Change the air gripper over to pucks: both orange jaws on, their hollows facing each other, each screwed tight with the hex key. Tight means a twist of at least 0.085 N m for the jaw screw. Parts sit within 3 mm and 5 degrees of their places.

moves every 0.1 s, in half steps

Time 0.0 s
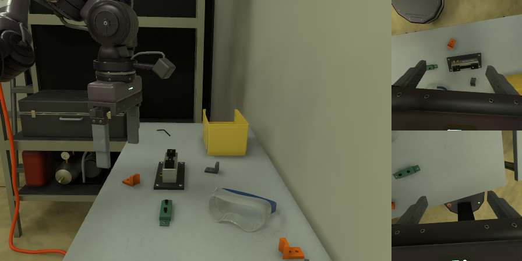C517 R469556387499600501480500402110e412463335 L447538487500600500521500598110e374469502

R498498498 L498498498
L498508496500502500500e504496498
L500522494500504500500e502494494
L501540492500506500500e506500502
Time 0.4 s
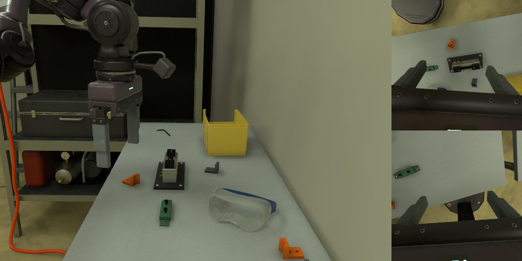C517 R469556387499600500480500402110e412463335 L448542486500600500523500597110e374469502

L501558490500510500500
L503564490500512498500
L505560490500510498500
L505558490500510500500
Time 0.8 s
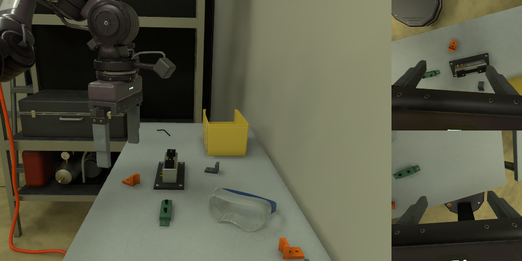C517 R469555387499600500480500402110e412463335 L449556484500600500531500595110e378473506

L505562490502512500500
L507562488502512498500
L507560486500510498500
L507560488500510500500e541516511
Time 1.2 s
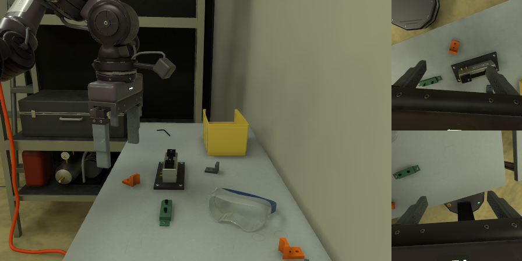C517 R469556387499600500480500402110e412463335 L452570482500600500539500592110e385477510

L507560490500510500500
L505552490500510498500e537526518
L501540492500508498500
R496500498 L500524496
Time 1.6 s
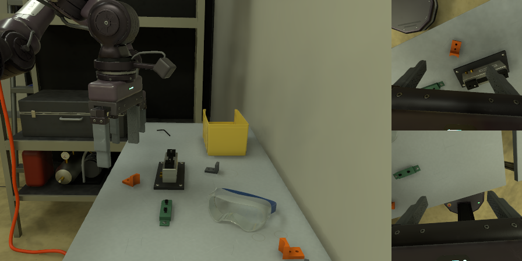C517 R469556387499600500480500402110e412463335 L453581480500600500545500589110e393481513

L498506498500502500500
hold
hold
hold
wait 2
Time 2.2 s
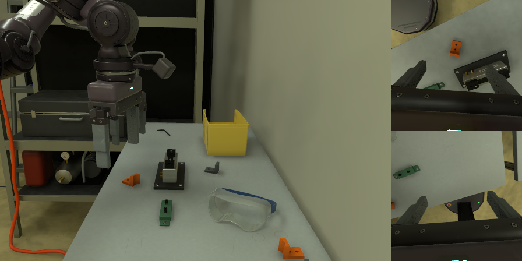C517 R469556387499600500480500402110e412463335 L453581480500600500546500589110e394482513

L496498498
hold
hold
L496500498500500500460
L498512498500502500460
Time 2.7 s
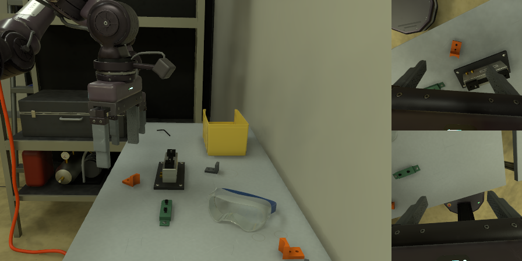C517 R469556387499600500480500402110e412463335 L453582480500600500546500589110e393482513

L500530496500504500460
L504546494500506498500
L506556494500508498500
L502558496502508500460
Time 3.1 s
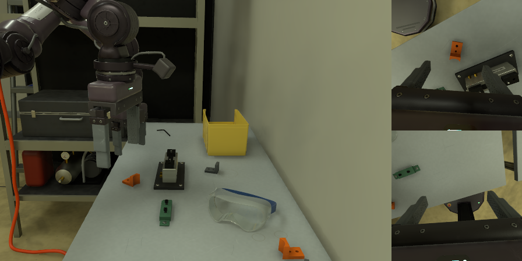C517 R469556387499600500480500402110e412463335 L454591479500600500550500587087e399487516

L500556496502508500473
L502546494500508498500
L502534496500506498500
L498518498
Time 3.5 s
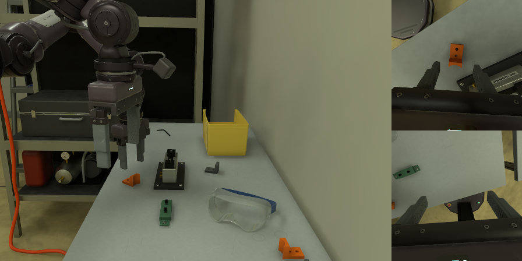C517 R469556387499600500480500402110e412463335 L455602479500600500555500584060e405495518

hold
L498498498
hold
L498498498500500500490
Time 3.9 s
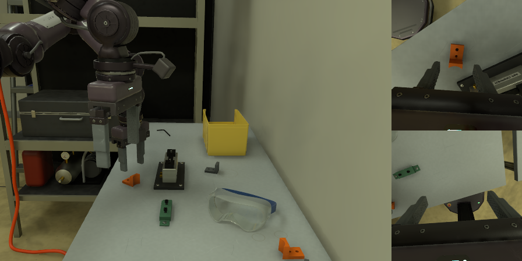C517 R469556387499600500480500402110e412463335 L455603478500600500555500584060e405495518

L496506500
L496516500
L496526498
L496534498500502500500
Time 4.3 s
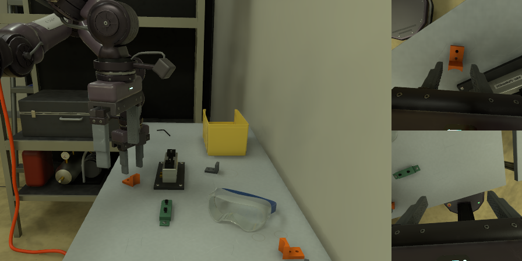C517 R469556387499600500480500402110e412463335 L455607478500600500555500584050e406498518

L498536498
L498534498
L496528498
L496520498
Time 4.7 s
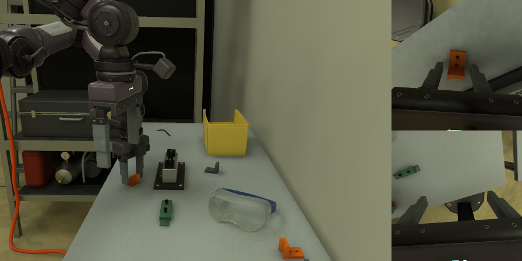C517 R469556387499600500480500402110e412463335 L455615478500600500555500583050e408506520

L496510498
hold
L498498500
hold
L498498500500500500460
L498498498500500500460
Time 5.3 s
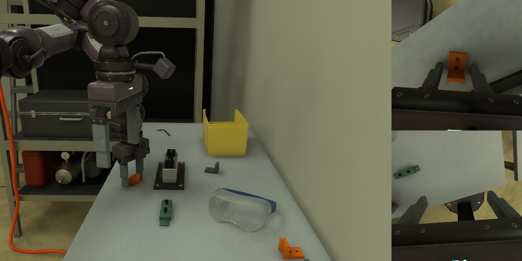C517 R469556387499600500480500402110e412463335 L455616478500600500555500583050e408507520

L496498498500500500460
hold
hold
L498498500500500500461
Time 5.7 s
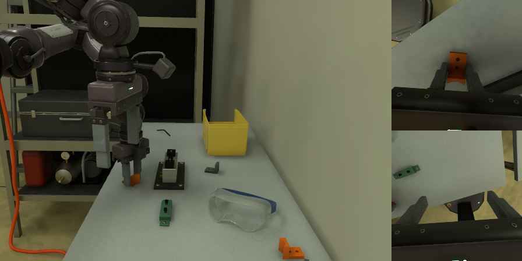C517 R469556387499600500480500402110e412463335 L454616478500600500555500583030e408507520

hold
hold
hold
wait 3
L500482498500504498500
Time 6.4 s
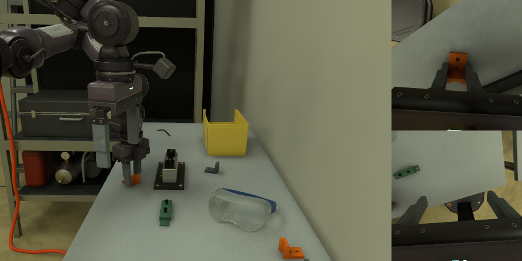C517 R469556387499600500480500402110e412463335 L454616478500600500556500583029e408507520

L500466500500506498500
L500450502500510500500
L498438504500512500500
L503438508500518500500
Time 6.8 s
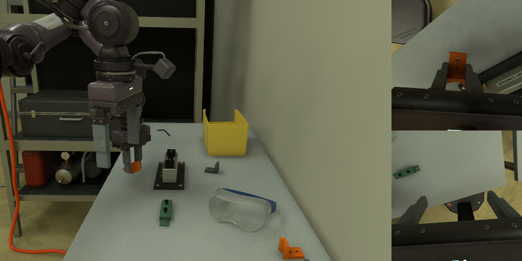C517 R469556387499600500480500402110e412463335 L455606479500600500561500579029e406497518

L509444511500526500500
L511450513500530500500
L513454513500530500500
L515462515502530500500
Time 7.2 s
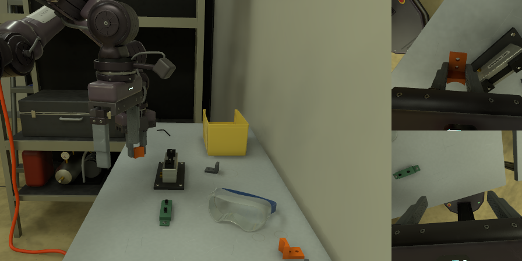C517 R469556387499600500480500402110e412463335 L459594482500600500579500562029e402489516

L517472519502530500500
L519484523500530500500
L522490525500530500500
L522492527500530500500e513490489
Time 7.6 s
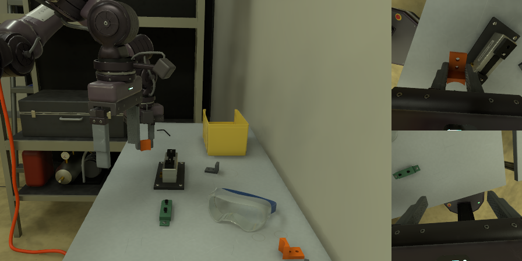C517 R469556387499600500480500402110e412463335 L464591488500600500591500542029e403486514

L524492529500530500500
L524490529500530500500
L524488527502530498500
L522490527502530498500
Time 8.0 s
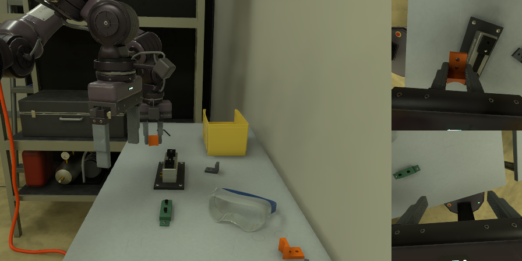C517 R469556387499600500480500402110e412463335 L470589494500600500598500519029e405484512

L522492527500528500500
L517494521500524500500
L511494515500518500500
L503494508500510498500
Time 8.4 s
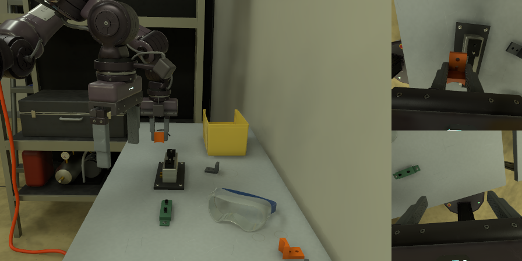C517 R469556387499600500480500402110e412463335 L474588499500600500600500503029e408483511

L498496502
hold
hold
hold
L502502498
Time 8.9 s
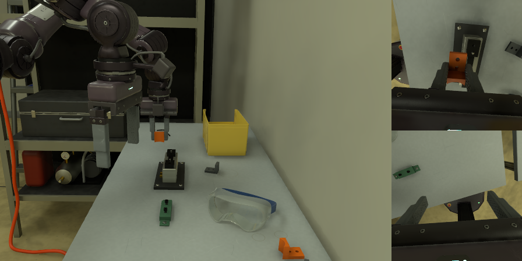C517 R469556387499600500480500402110e412463335 L474588499501600500600499502029e407483511

L506506500
L510510505
L515514509500498500500
L517516509
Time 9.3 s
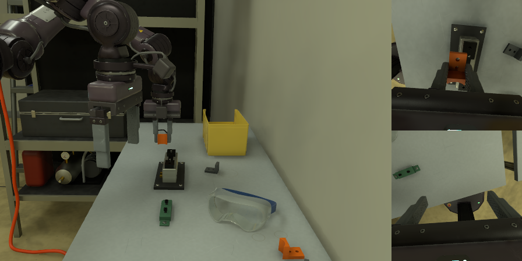C517 R469556387499600500480500402110e412463335 L477591500500600500600500503029e410484511

L517516509
L516516507
L514516503
L510512501
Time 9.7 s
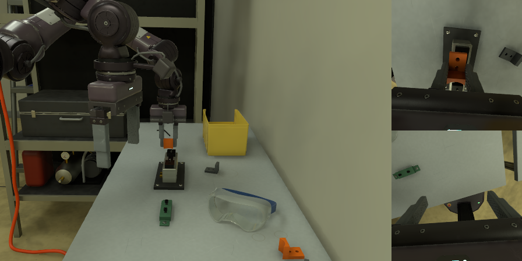C517 R469556387499600500480500402110e412463335 L480595502500600500600500503029e415487510

L508508501
hold
hold
hold
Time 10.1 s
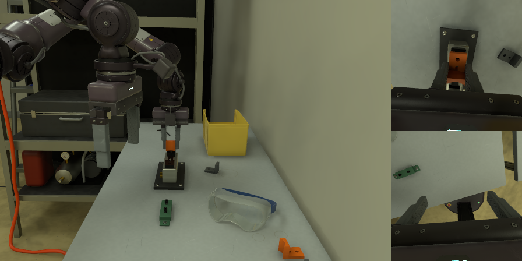C517 R469556387499600500480500402110e412463335 L482596502500600500600500503029e416488510

hold
hold
L498500500
L498502500
L498502500
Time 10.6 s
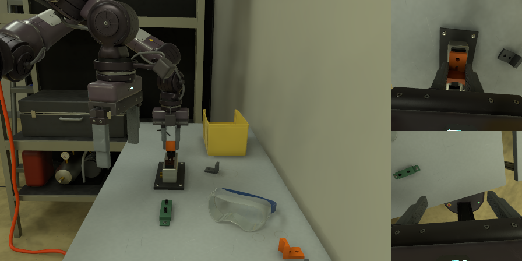C517 R469556387499600500480500402110e412463335 L482597502500600500600500503029e417488510

L498500500
L498500500
L498500500
L498502500
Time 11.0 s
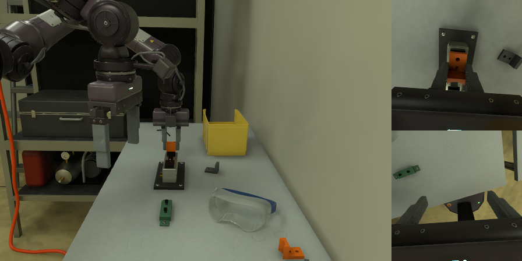C517 R469556387499600500480500402110e412463335 L483598503500600500600500503029e417488510

L496502498
L496502498
L496504500
L498504500
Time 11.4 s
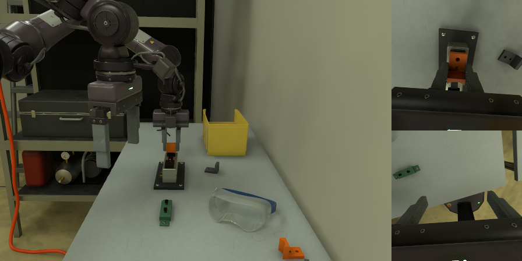C517 R469556387499600500480500402110e412463335 L482599503500600500600500503029e417489510

L496502498
L496500498
L498500500
L498502500
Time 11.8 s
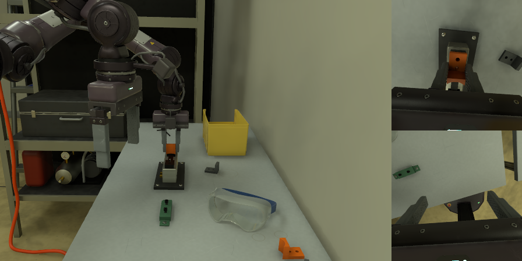C517 R469556387499600500480500402110e412463335 L482599503500600500600500503029e418489510

hold
L498506498
L496508498500500500500
L498498500
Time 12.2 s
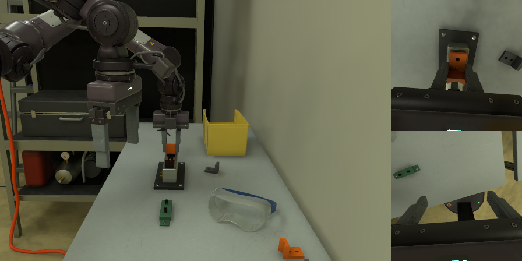C517 R469555386499600501480500402110e412463335 L482599503500600500600500503029e418489510

hold
hold
hold
hold
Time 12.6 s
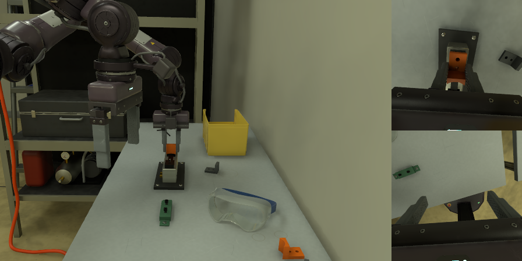C517 R469556387499600500480500402110e412463335 L482599503500600500600500503029e418489510

hold
L496498498500498500500
L496498498500496500500
hold
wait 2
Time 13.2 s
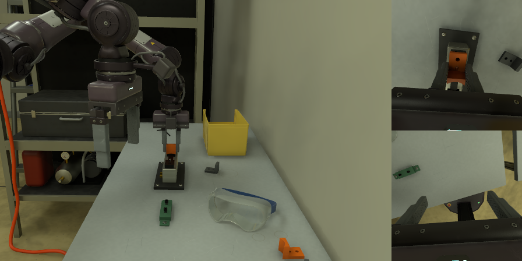C517 R469556387499600500480500402110e412463335 L482599503500600500600500505029e418489510

hold
L498498498500500500525
hold
hold
hold
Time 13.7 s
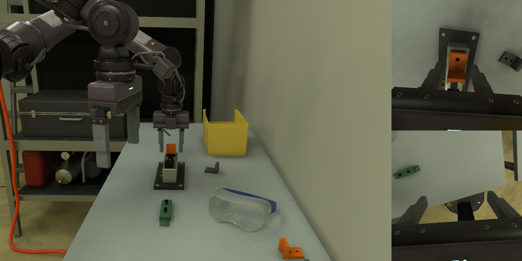C517 R469556387499600500480500402110e412463335 L482599503500600500600500505054e418489510

hold
L496498498
hold
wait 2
L498486498
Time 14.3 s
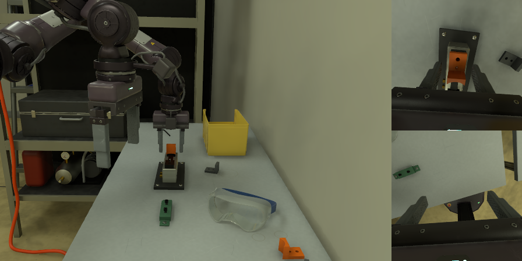C517 R469556387499600500480500402110e412463335 L482599503500600500600500505054e418490510

L498474498
L498460494
L499454492
L503456488502494500500
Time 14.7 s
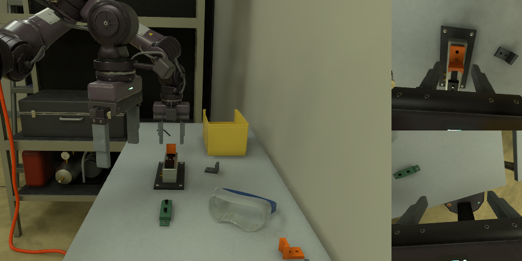C517 R469556387499600500480500402110e412463335 L483591501500600500600500506054e416486509

L507466480500488500500
L508472469500484500500
L510474463500482500500
L508478467500484500500
